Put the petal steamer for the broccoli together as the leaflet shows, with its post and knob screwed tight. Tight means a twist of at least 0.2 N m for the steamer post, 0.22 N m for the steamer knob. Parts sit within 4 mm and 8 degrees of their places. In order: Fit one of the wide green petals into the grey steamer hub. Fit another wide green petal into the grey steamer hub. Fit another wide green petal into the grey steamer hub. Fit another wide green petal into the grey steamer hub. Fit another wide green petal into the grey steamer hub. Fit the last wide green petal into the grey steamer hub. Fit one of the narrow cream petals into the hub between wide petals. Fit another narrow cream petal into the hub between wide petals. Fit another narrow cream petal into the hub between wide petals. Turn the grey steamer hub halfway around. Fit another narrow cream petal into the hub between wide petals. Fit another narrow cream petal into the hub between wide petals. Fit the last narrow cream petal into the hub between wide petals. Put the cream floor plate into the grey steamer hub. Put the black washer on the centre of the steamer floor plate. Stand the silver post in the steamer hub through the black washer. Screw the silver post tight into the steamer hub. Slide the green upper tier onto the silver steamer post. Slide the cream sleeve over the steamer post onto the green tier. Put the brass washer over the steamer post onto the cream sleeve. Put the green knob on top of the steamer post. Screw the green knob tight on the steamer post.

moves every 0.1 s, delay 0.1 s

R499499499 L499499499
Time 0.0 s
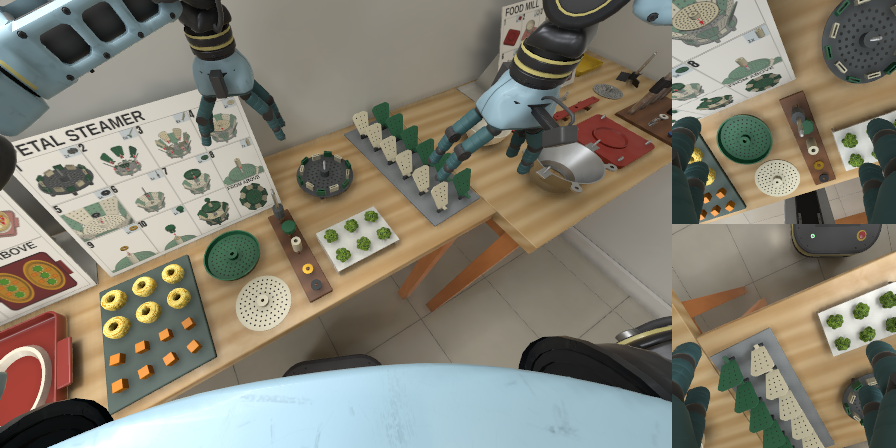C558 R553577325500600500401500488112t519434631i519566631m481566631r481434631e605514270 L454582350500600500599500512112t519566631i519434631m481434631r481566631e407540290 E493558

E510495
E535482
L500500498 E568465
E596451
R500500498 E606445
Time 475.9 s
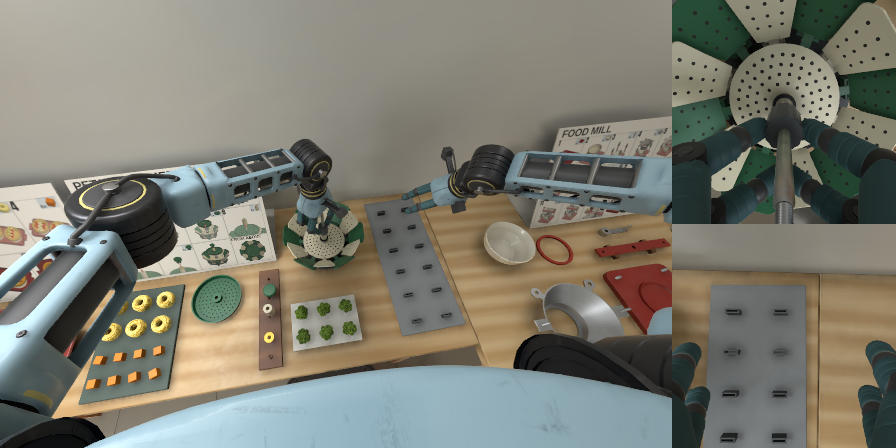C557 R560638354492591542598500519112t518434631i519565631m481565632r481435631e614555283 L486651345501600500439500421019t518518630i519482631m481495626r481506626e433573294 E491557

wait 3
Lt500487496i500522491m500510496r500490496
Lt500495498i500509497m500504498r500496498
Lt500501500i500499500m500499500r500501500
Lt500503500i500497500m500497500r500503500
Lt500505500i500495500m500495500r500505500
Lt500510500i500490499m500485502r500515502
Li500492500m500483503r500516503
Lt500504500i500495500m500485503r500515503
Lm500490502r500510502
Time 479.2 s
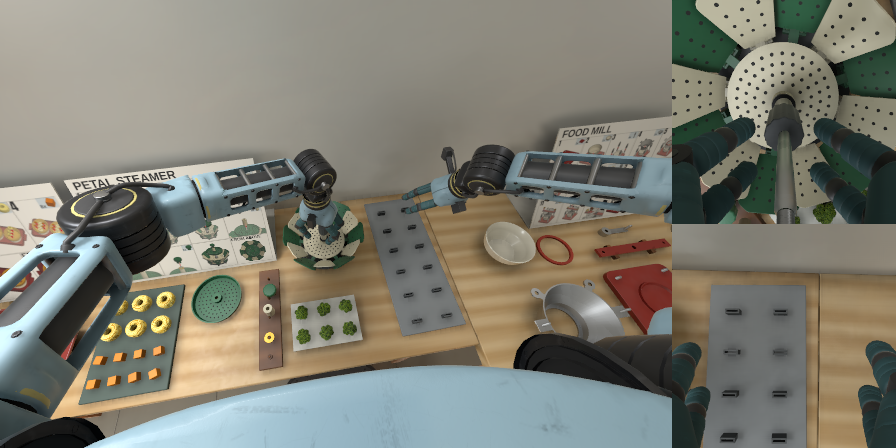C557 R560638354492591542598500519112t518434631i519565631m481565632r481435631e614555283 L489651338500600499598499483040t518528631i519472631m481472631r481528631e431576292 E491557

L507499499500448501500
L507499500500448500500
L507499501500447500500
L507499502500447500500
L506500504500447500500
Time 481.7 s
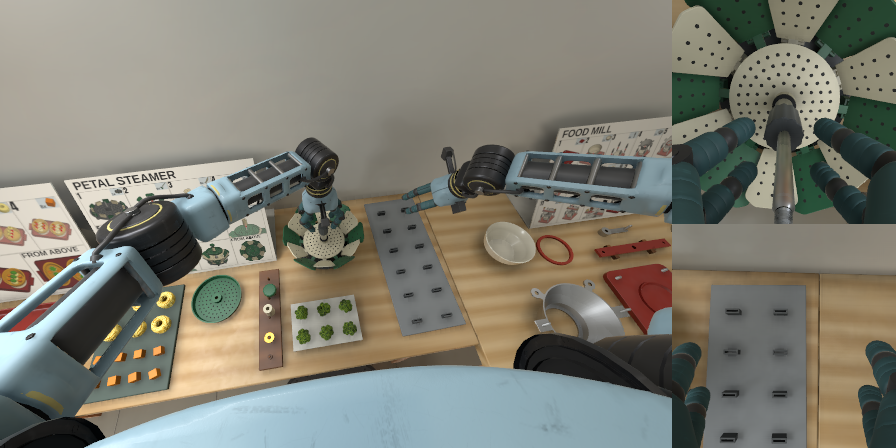C557 R560638354492591542598500519112t518434631i519565631m481565632r481435631e614555283 L489651346500600500402500478040t518528631i519472631m481472631r481528631e438581291 E491557

hold
hold
hold
Lt500495500i500505500m500505500r500495500
Lt500487500i500512500m500512500r500488500
Lm500512500r500488500
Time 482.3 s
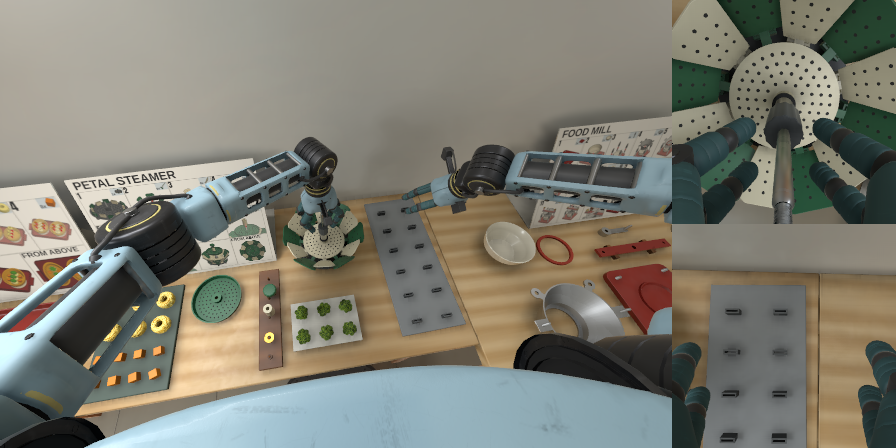C557 R560638354492591542598500519112t518434631i519565631m481565632r481435631e614555283 L488651347500600500404500472036t518526631i519474631m481474631r481526631e437582291 E491557

Lt500497499i500504499m500505499r500496499
Lt500493497i500512496m500512496r500489496
Lt500487494i500521491m500519491r500481492
Lt500483493i500526489m500523489r500477489
L499499498i500524489r500483492
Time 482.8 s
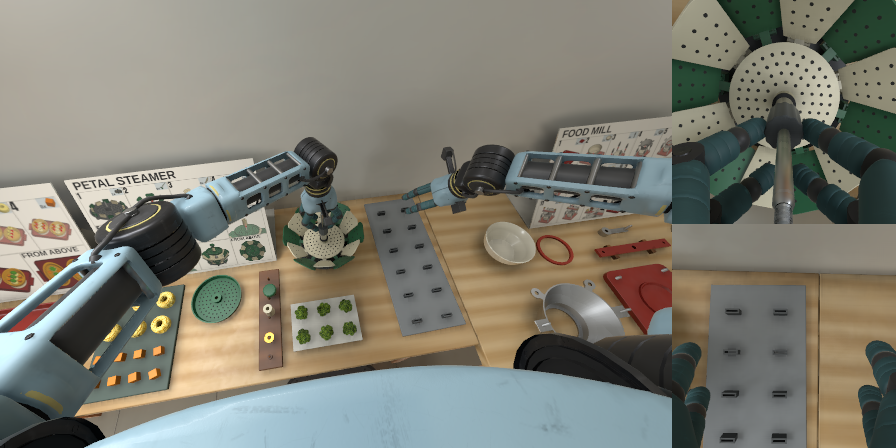C557 R560638354492591542598500519112t518434631i519565631m481565632r481435631e614555283 L488651347500600500404500472020t518518630i519482630m481493627r481508627e437582291 E491557

Lt500483494i500525489m500512495
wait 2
Lm500511494
hold
L500499498500503500500
L501500499500511500500
L502501499500519500500
L503502499500523500500
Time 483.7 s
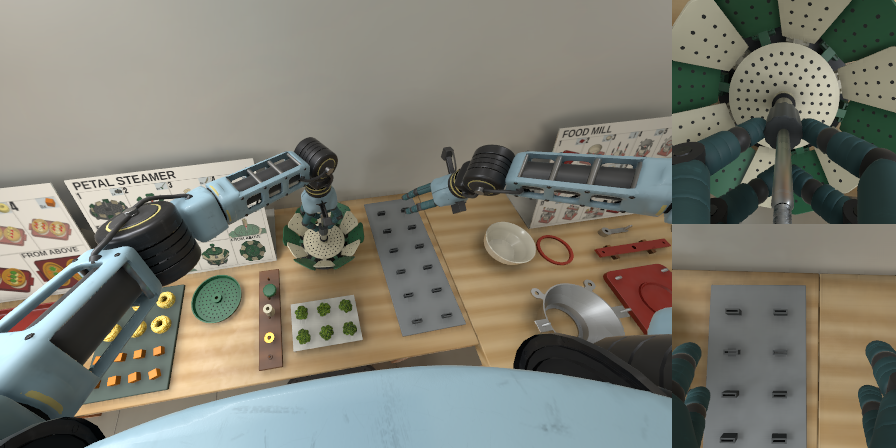C557 R560638354492591542598500519112t518434631i519565631m481565632r481435631e614555283 L489651346500600500402500478019t518517630i519482631m481495626r481506626e438581291 E491557

L503502499500525500500
L503502499500525500500
L503502498500526500500
L503501498500526500500
L503501498500526500500
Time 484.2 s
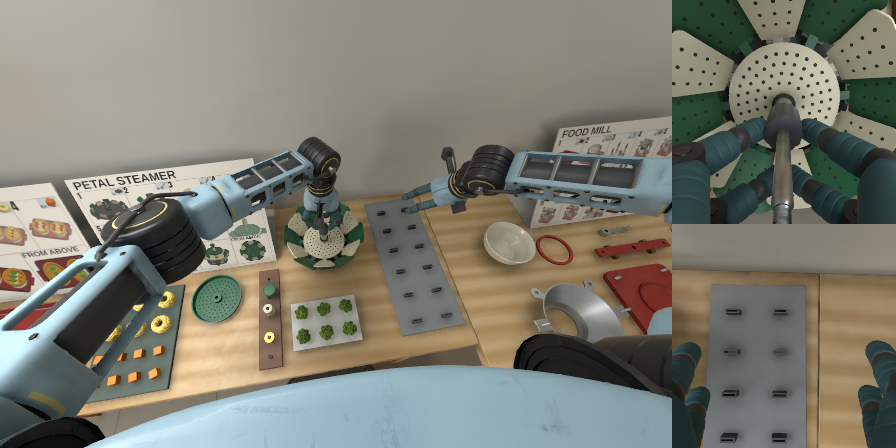C557 R560638354492591542598500519112t518434631i519565631m481565632r481435631e614555283 L490651347500600499401500513019t518517630i519482631m481495626r481506626e440581291 E491557

L503501497501526500500
L503501497501526499500
L503501497501525499500
L503502496500525500500
L503501496500526500500
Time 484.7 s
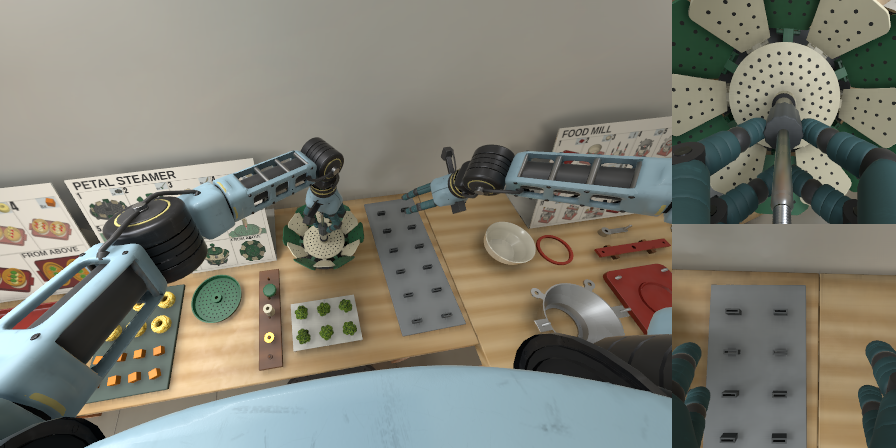C557 R560638354492591542598500519112t518434631i519565631m481565632r481435631e614555283 L492651346501600499412501547019t518517630i519482631m481495626r481506626e441580291 E491557

L503501496500526500500
L503501496500526499500
L502501495501526499500
L502501495501526500500
L502501495501526500500
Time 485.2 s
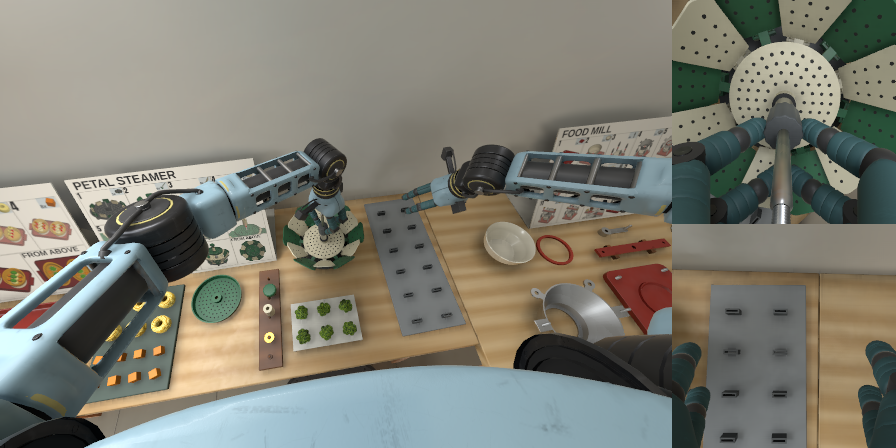C557 R560638354492591542598500519112t518434631i519565631m481565632r481435631e614555283 L493651346501600499432501573019t518517630i519482631m481495626r481506626e441579292 E491557

L502501495500525500500
L501501494500525499500t500484494i500526488r500488494
L501501494500526499500
L501501494500526500500
L501502494500526500500
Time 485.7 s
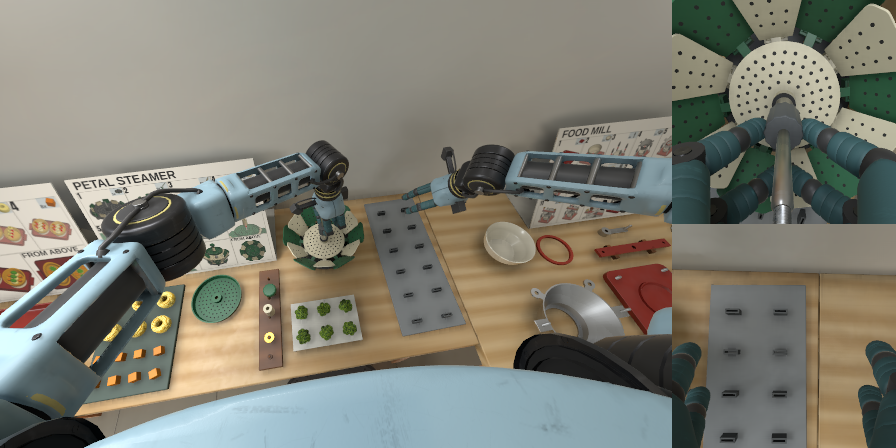C557 R560638354492591542598500519112t518434631i519565631m481565632r481435631e614555283 L494651344501600499462501592019t518517630i519482631m481495626r481506627e440579292 E491557

L500501494500526500500
L500501494500526499500
L499501494500525499500
L499501494500525499500
L499502494500525500500
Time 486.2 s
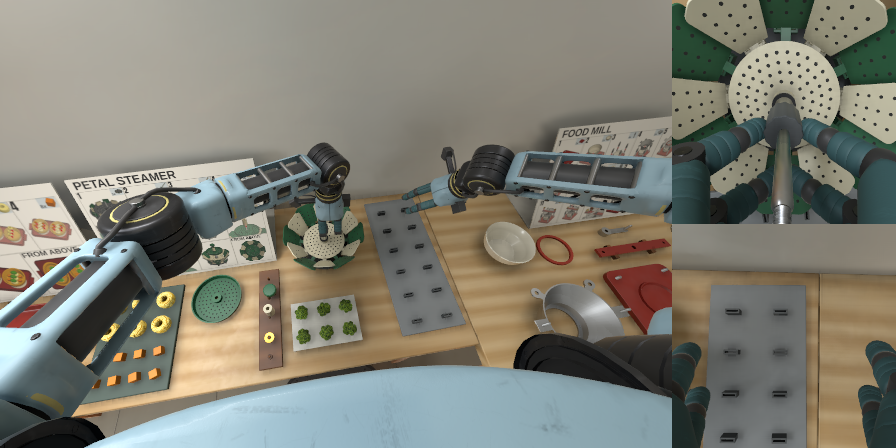C557 R560638354492591542598500519112t518434631i519565631m481565632r481435631e614555283 L495651343500600499497501600019t518517630i519482631m481495626r481506627e439578292 E491557

L499502494500526500500
L498501494500526500500
L498501494500526499500
L498501494500526499500
L497501494500526499500
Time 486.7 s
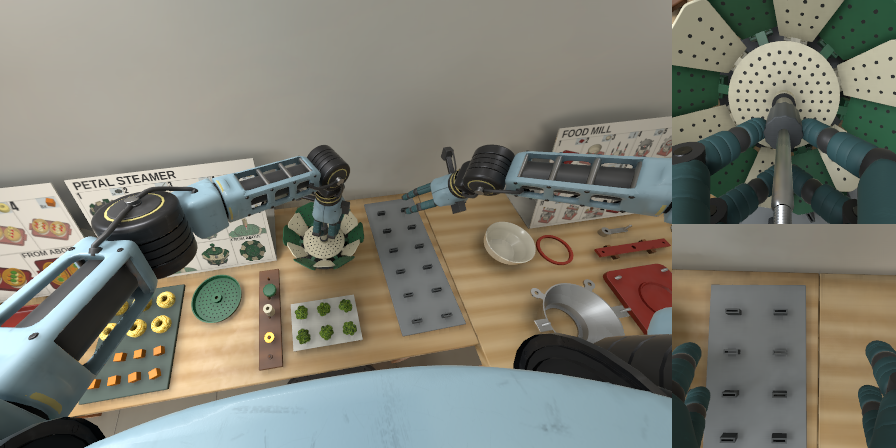C557 R560638354492591542598500519112t518434631i519565631m481565632r481435631e614555283 L494651341500600500536500593019t518517630i519482631m481495626r481506627e437578292 E491557

L497501494500526500500
L497502494500526500500
L497502494500525500500
L496501495500525499500
L496501495500525499500
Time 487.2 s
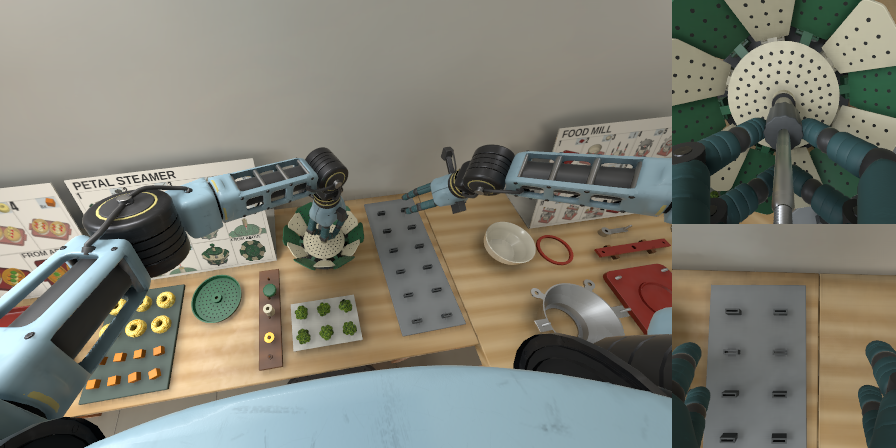C557 R560638354492591542598500519112t518434631i519565631m481565632r481435631e614555283 L494651339500600500567500574019t519517630i519482631m481495626r481506627e435577292 E491557

L495501495500526500500
L495502496500526500500
L495502496499526500500
L495501496499526500500
L495501496499526500500
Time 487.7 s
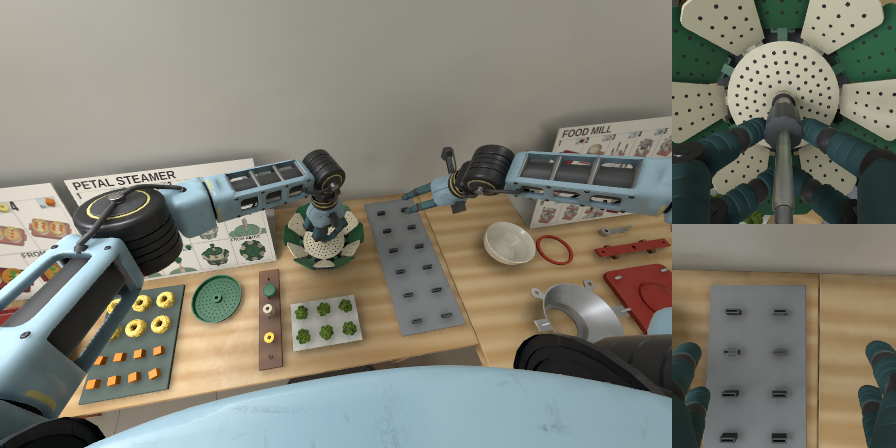C557 R560638354492591542598500519112t518434631i519565631m481565632r481435631e614555283 L492651338500600500589500546019t518517630i519482630m481495626r481506627e433576292 E491557

L495501497500526500500
L495502497500525499500
L494502497500525499500
L494501498500525500500
L494501498500526500500
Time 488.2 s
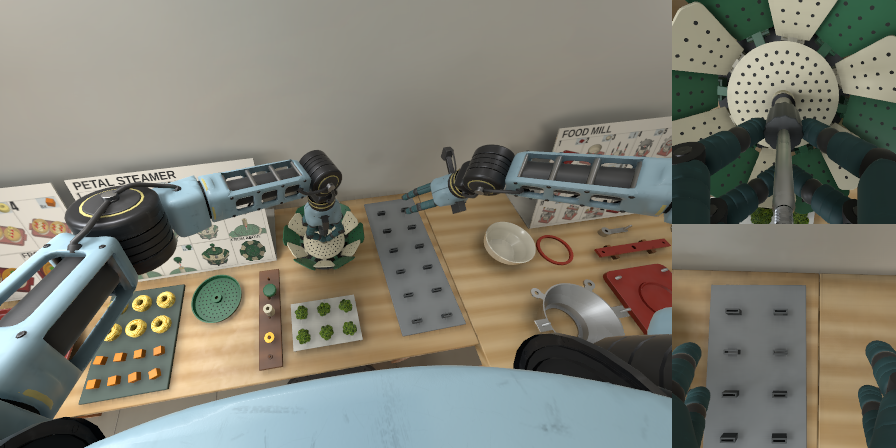C557 R560638354492591542598500519112t518434631i519565631m481565632r481435631e614555283 L491651338500600500599500515019t518517630i519482630m481495626r481506627e432576293 E491557

L494502498500526500500
L494502499500526500500
L494501499500526500500
L494501499499526500500
L495501500499526500500
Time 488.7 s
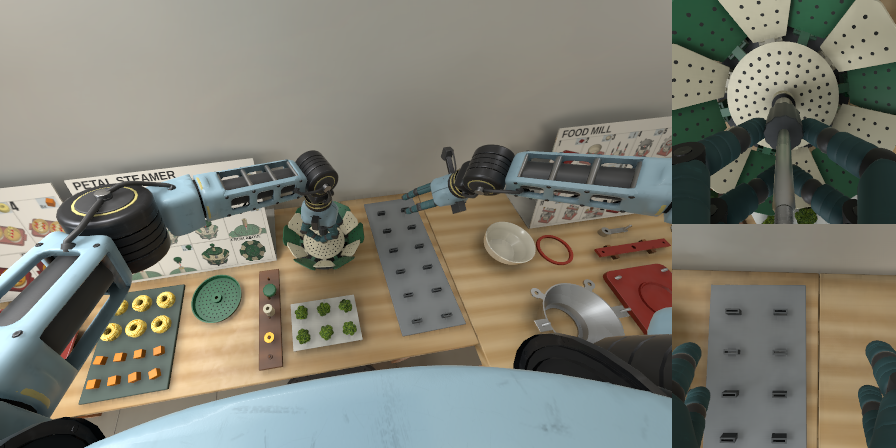C557 R560638354492591542598500519112t518434631i519565631m481565632r481435631e614555283 L489652338500600500598500479019t518517630i519482630m481495626r481506627e430575293 E491557

L495502500499525500500
L495502500500525500500
L495502500500525500500
L495501501500526500500
L495501501500526500500
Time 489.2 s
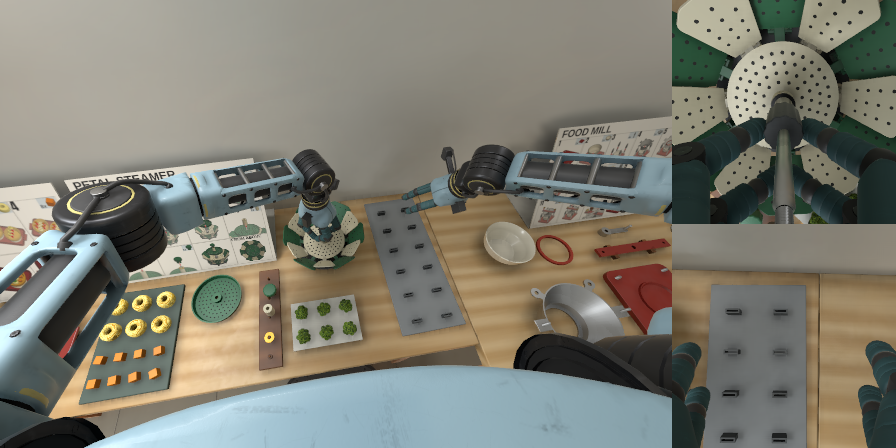C557 R560638354492591542598500519112t518434631i519565631m481565632r481435631e614555283 L488652338500600500584500446019t518517630i519482630m481495626r481506627e430574293 E491557

L495502501500526500500
L495502501500526500500
L496502502500526500500
L496501502500526500500
L496501502500526500500
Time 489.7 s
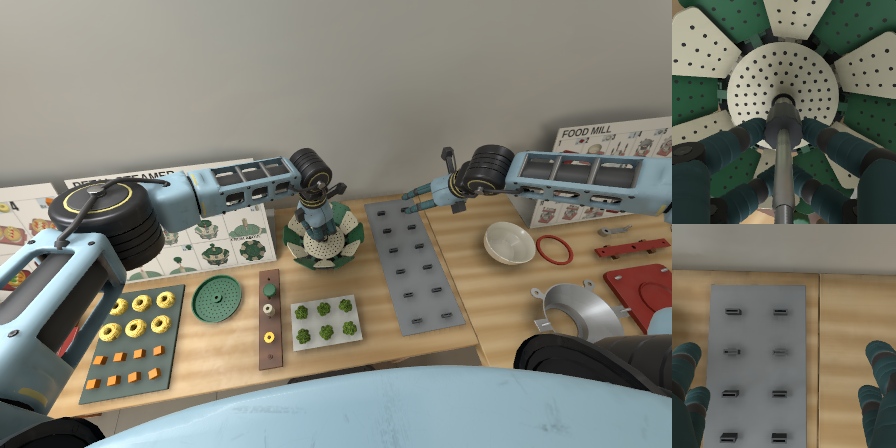C557 R560638354492591542598500519112t518434631i519565631m481565632r481435631e614555283 L486652339500600500559500420019t518517630i519482630m481495626r481506627e429574293 E491557

L497502502500526500500
L497502502500525500500
L497501502500525500500
L497501503500526501500
L498501503500526501500
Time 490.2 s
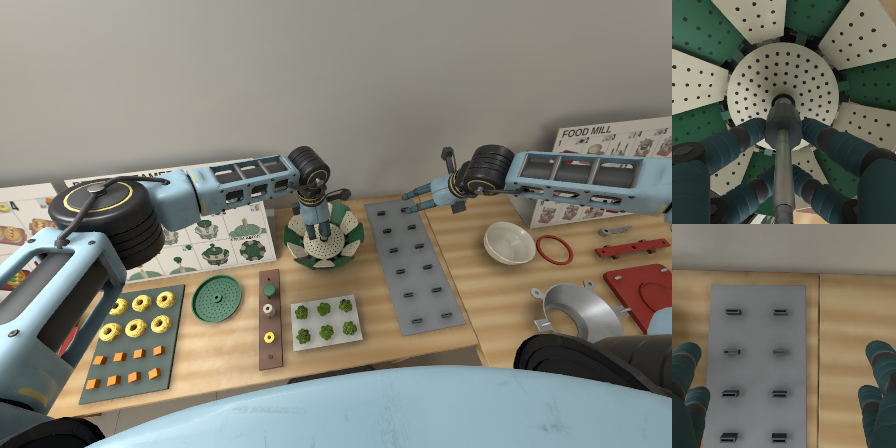C557 R560638354492591542598500519112t518434631i519565631m481565632r481435631e614555283 L486652341501600500527500404019t518517630i519482631m481495626r481506627e429573293 E491557

L498502503500526500500
L498502503500526500500
L499502503500526500500
L499501503500526500500t500485494i501527487
L499501503500525500500
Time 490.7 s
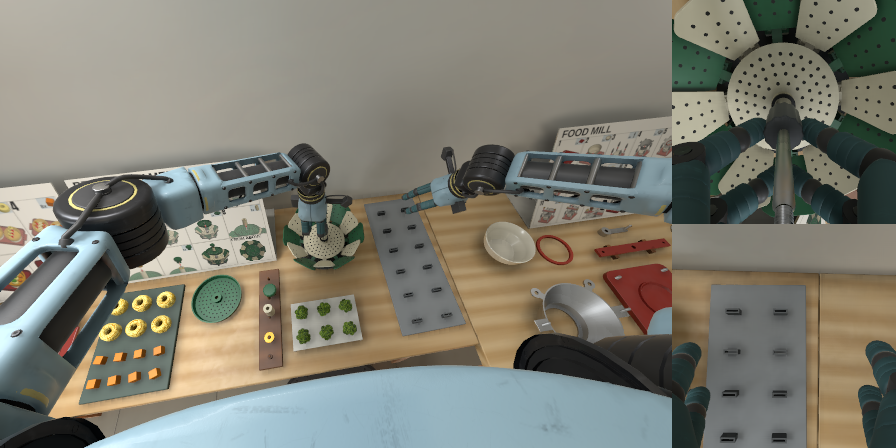C557 R560638354492591542598500519112t518434631i519565631m481565632r481435631e614555283 L485652343501600500491500400019t518517630i519482630m481495626r481506627e431573293 E491557

L500502502500525500500
L500502502501526500500
L500501502501526500500
L501501502501526501500
L500501502500522501500
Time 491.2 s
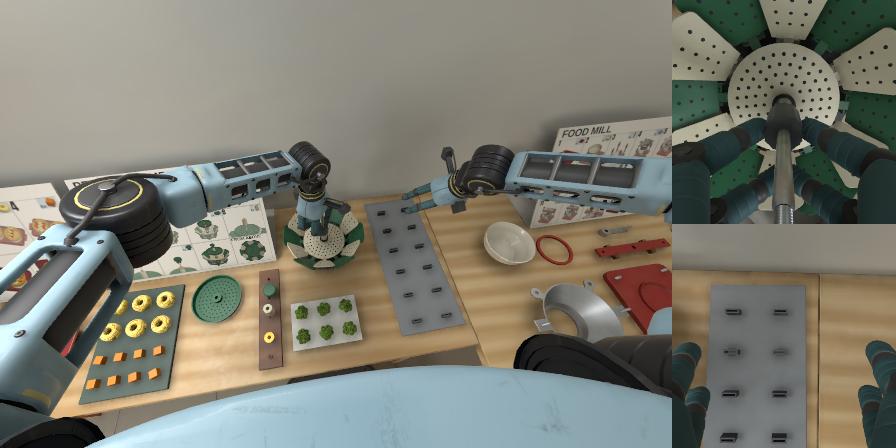C557 R560638354492591542598500519112t518434631i519565631m481565632r481435631e614555283 L486652344501600500456500410019t519517630i519482630m481495626r481506627e432573294 E491557

hold
L499502499500507500500
hold
hold
hold
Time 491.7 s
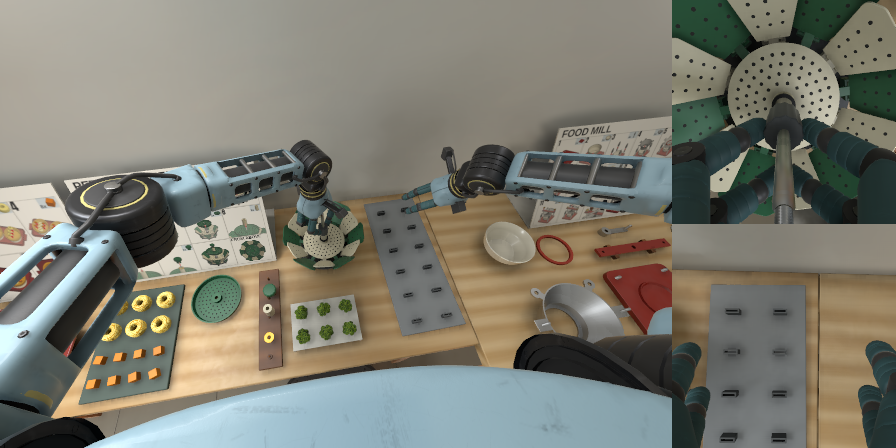C557 R560638354492591542598500519112t518434631i519565631m481565632r481435631e614555283 L486652345501600499440500420019t519517630i519482630m481495626r481506627e434573294 E491557

L499499499
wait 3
Lt500486495i501524489m500510495r500489495
Lt500494498i500511496m500505498r500495498
Lt500501500i500499500m500499500r500501500
Lt500503500i500497500m500497500r500503500
Lt500504500i500496500m500496500r500504500
Lt500510500i500490500m500485502r500514502
Lm500483503r500516503
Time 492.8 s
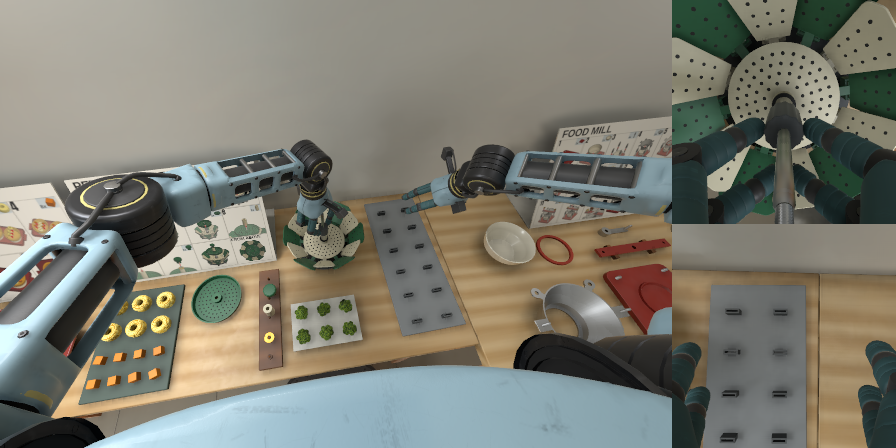C557 R560638354492591542598500519112t518434631i519565631m481565632r481435631e614555283 L486652345500600500440500420029t519523631i519477631m481490627r481511627e434572294 E491557

Lt500505500i500495500m500484503r500515503
Lm500489502r500510502
hold
Lm500496501r500503501
hold
hold
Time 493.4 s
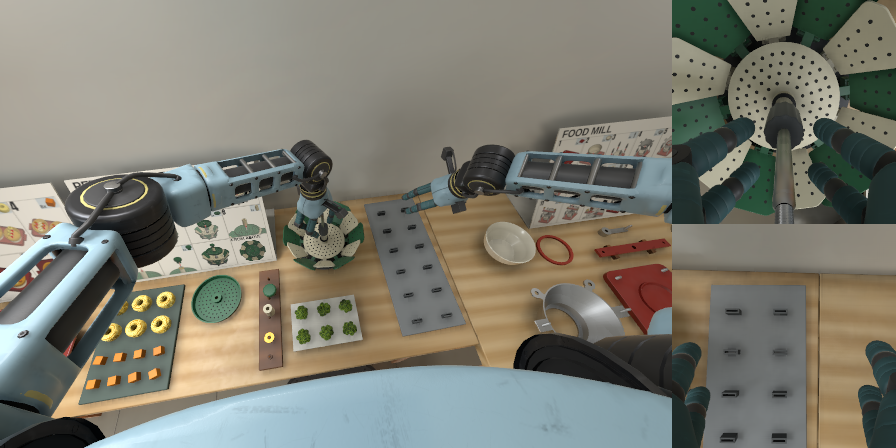C557 R560638354492591542598500519112t518434631i519565631m481565632r481435631e614555283 L486652345500600500440500420040t519528631i519472631m481473631r481527631e434572294 E491557

L498500497500494500500r500501500
L497501496500486500500
L496501494500473500500
L496500493500462500500
L497499492500453500500
L498499491500449500500
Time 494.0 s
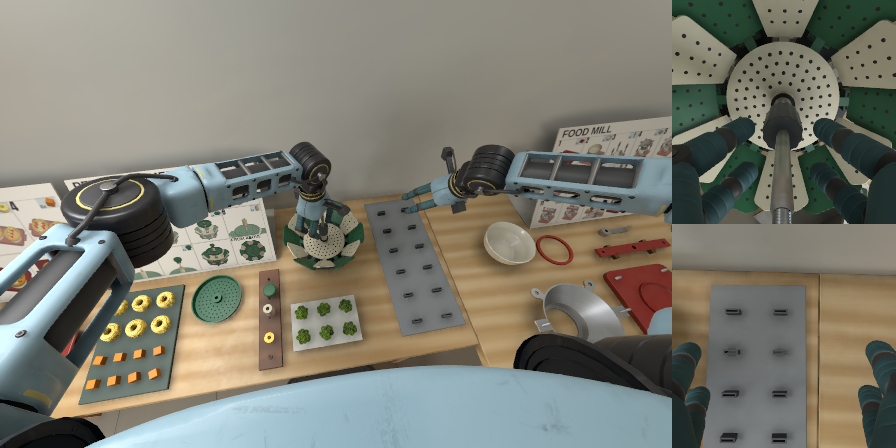C557 R560638354492591542598500519112t518434631i519565631m481565632r481435631e614555283 L485652344500600500461500408040t519528631i519472631m481472631r481528631e432573293 E491557

L499499491500448500500
L499499491500447500500
L500498491500447500500
L502498490500447500500
L504498491499448500500
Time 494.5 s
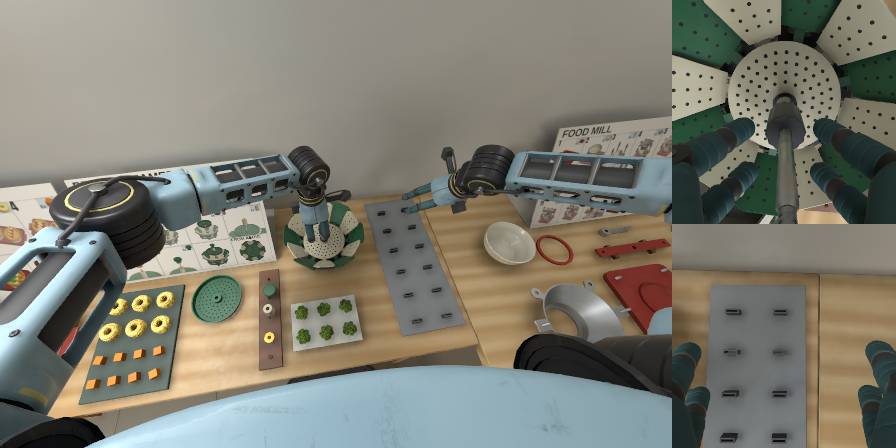C557 R560638354492591542598500519112t518434631i519565631m481565632r481435631e614555283 L485652340500600500539500408040t519528631i519472631m481472631r481528631e429573293 E491557

L505499492499448500500
L506499493500448500500
L507499494500447500500
L508499495500447500500
L508499496500447500500
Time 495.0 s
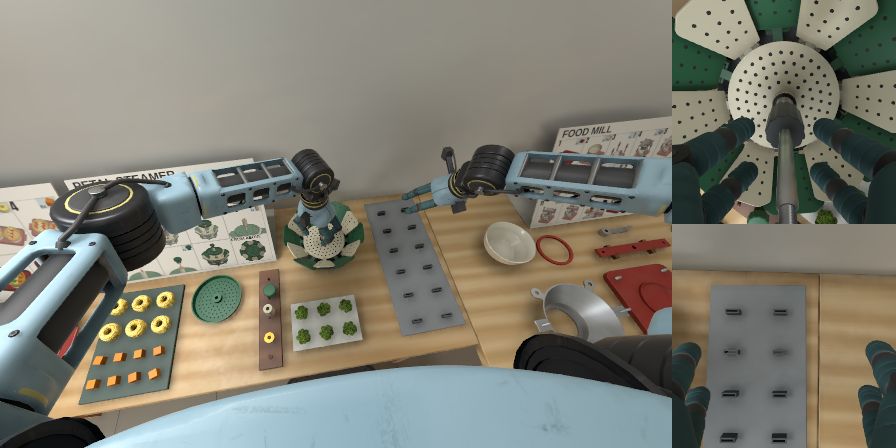C557 R560638354492591542598500519112t518434631i519565631m481565632r481435631e614555283 L488651338500600500588500452040t519528631i519472631m481472631r481528631e429574293 E491557

L508499497500448500500
L508500498500448500500
L507499500500448500500
L507499502500447500500
L506498503500447500500
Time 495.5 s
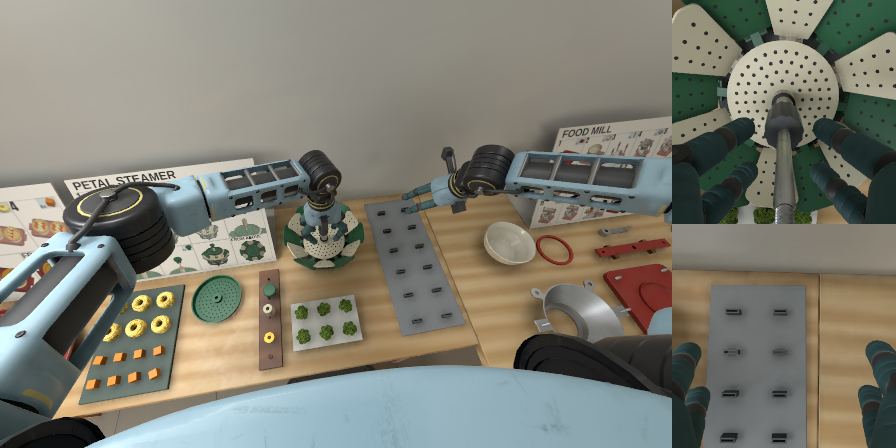C557 R560638354492591542598500519112t518434631i519565631m481565632r481435631e614555283 L491651337501600500597500524040t519528631i519472631m481472631r481528631e432576293 E491557

L505499504500447500500
L505498505500448500500
L505498505500448500500
L504499506500448500500
L503499507500447500500
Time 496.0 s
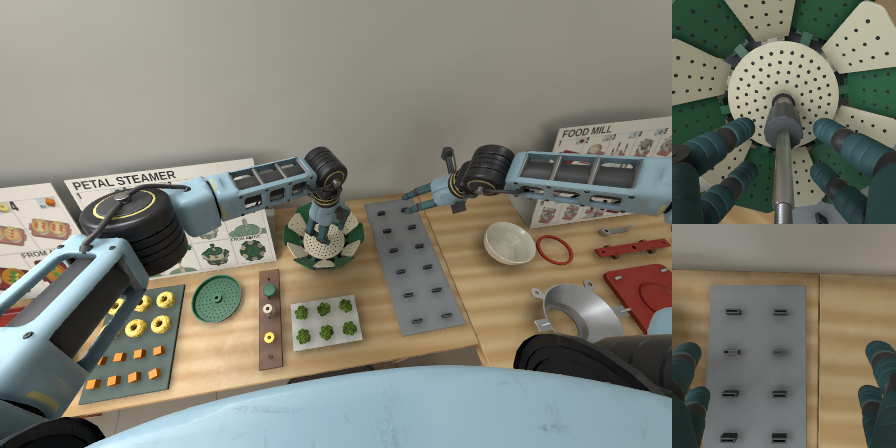C557 R560638354492591542598500519112t518434631i519565631m481565632r481435631e614555283 L494651340501600500555500583040t519528631i519472631m481472631r481528631e436577292 E491557

L502499507500447500500
L500499507500448500500
L498500506500448500500
L497499506500448500500
L496499506500447500500
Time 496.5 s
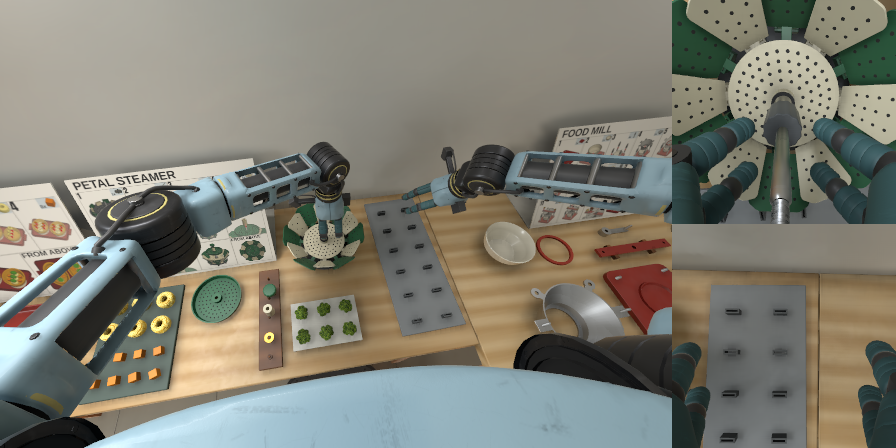C557 R560638354492591542598500519112t518434631i519565631m481565632r481435631e614555283 L495651343501600500484501599040t519528631i519472631m481472631r481528631e439578292 E491557

L495498506500447500500
L494499505500448500500
L493498504500448500500
L492499503500448500500
L491499502499447500500
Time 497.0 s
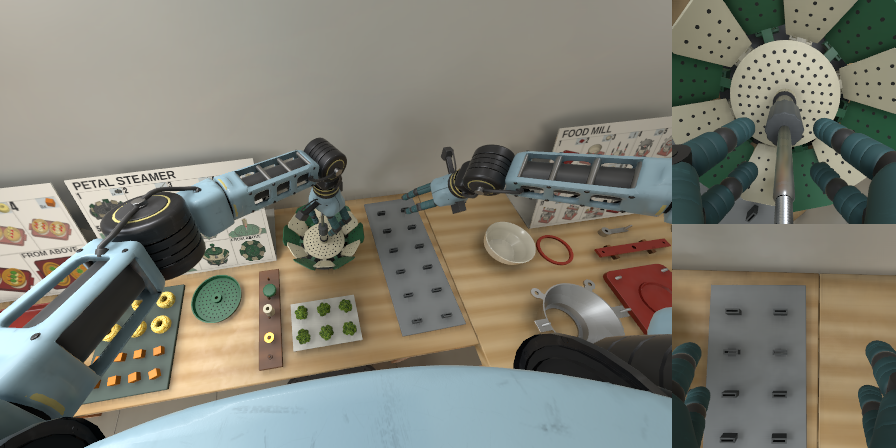C557 R560638354492591542598500519112t518434631i519565631m481565632r481435631e614555283 L493651346501600500422501562040t519528631i519472631m481472631r481528631e440579292 E491557

L490499501499447500500
L490499500500448500500
L491499499500454501500
L493499498500462500500
L495499498500474500500
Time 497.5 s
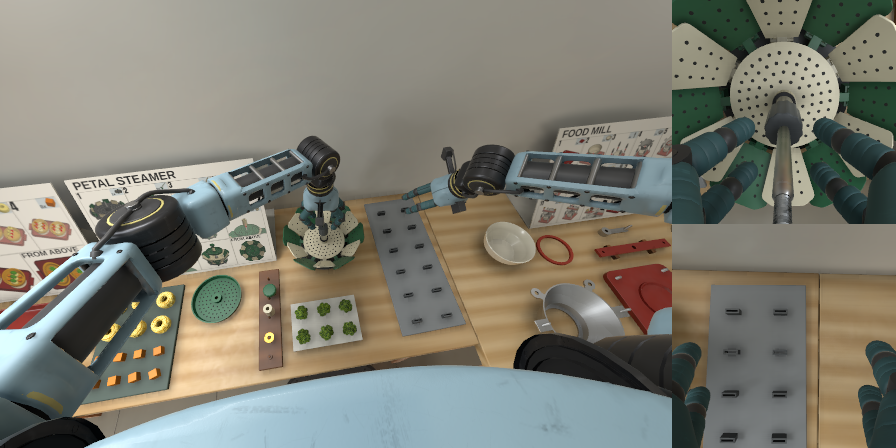C557 R560638354492591542598500519112t518434631i519565631m481565632r481435631e614555283 L490651347501600500400501494040t519528631i519472631m481472631r481528631e438580291 E491557

hold
hold
hold
hold
Lt500498500i500502500m500502500r500498500
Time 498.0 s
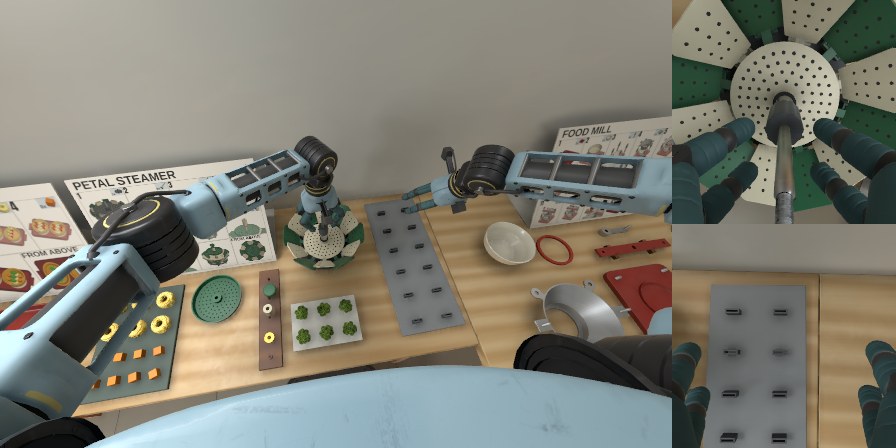C557 R560638354492591542598500519112t518434631i519565631m481565632r481435631e614555283 L489651347501600500404500471040t519528631i519472631m481472631r481528631e437580291 E491557

Lt500489500i500511500m500512500r500488500
Lt500489500i500511500
Lt500490500i500511500m500510500r500489500
Lt500498499i500505498m500505498r500495498
Lt500493497i500512495m500511495r500489495
Lt500487494i500522490m500519491r500481491
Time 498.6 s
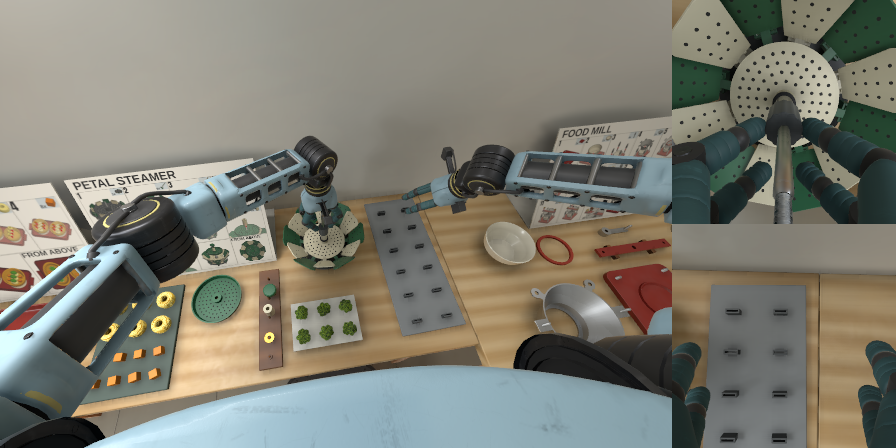C557 R560638354492591542598500519112t518434631i519565631m481565632r481435631e614555283 L489650347501600500404500472022t519519631i519481631m481484631r481516631e437580291 E491557

Lt500485494i500523490m500519491r500481491
L499499498t500483494i500524490m500515493r500485493
hold
hold
Li500525489
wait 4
L500500499500506500500
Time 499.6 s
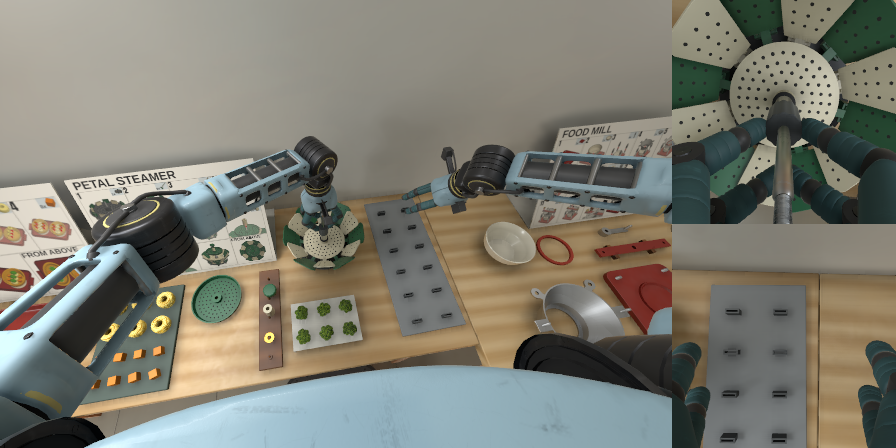C557 R560638354492591542598500519112t518434631i519565631m481565632r481435631e614555283 L489651347501600500404500472019t519517630i519482630m481495626r481506626e437580291 E491557

L501500499500514500500
L503501499500521500500
L503502499500524500500
L503502499500525500500
L503501498500525500500
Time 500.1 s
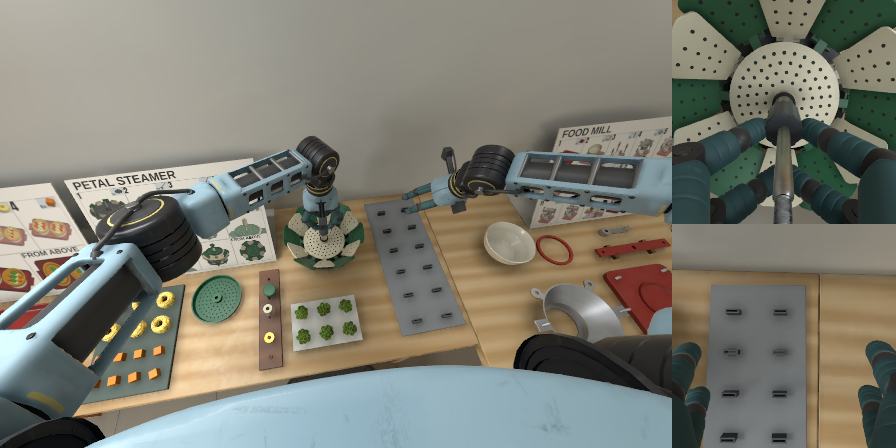C557 R560638354492591542598500519112t518434631i519565631m481565632r481435631e614555283 L490651347500600499400500493019t519517630i519482630m481495626r481506626e439580291 E491557

L503501498501525500500
L504501498501526500500
L504501497501526500500
L503501497500526500500
L503501497500526500500
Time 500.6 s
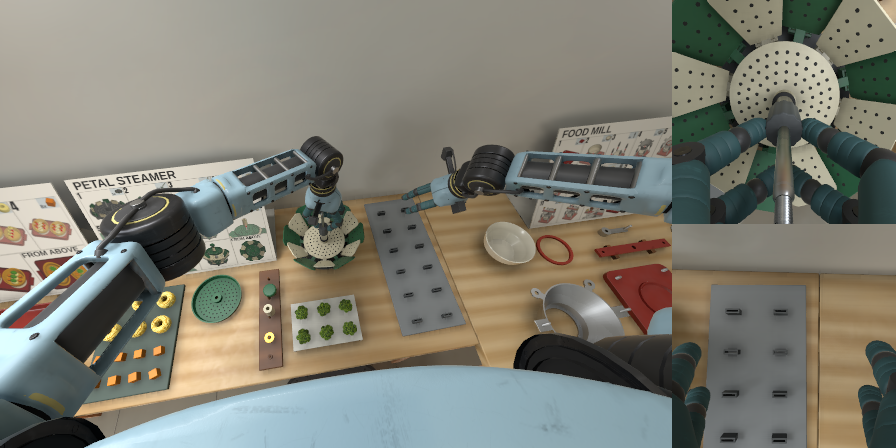C557 R560638354492591542598500519112t518434631i519565631m481565632r481435631e614555283 L492651347500600500405500532019t519517630i519482630m481495626r481506626e441579292 E491557

L503501497500526499500
L503501496500526499500
L503501496500526499500
L503501496500525500500
L502501495501525500500
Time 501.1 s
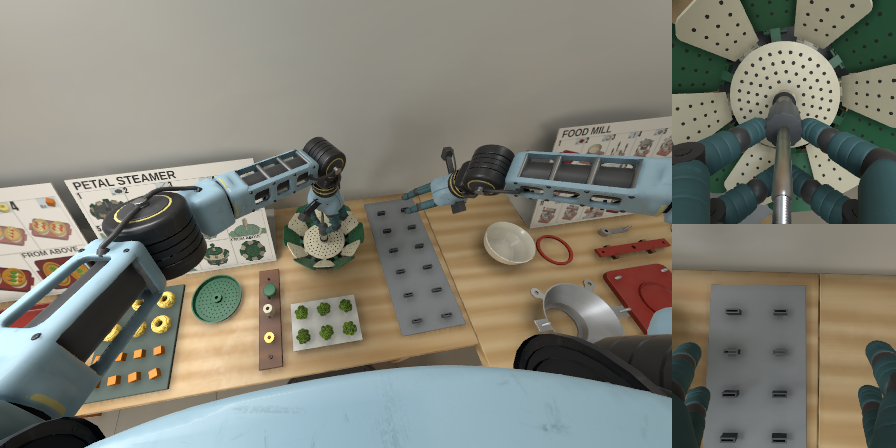C557 R560638354492591542598500519112t518434631i519565631m481565632r481435631e614555283 L493651346501600499423501564019t519517630i519482630m481495626r481506626e441578292 E491557

L502501495501526500500
L502501495501526500500
L502501495500526499500
L502501495500526499500
L501501494500526499500
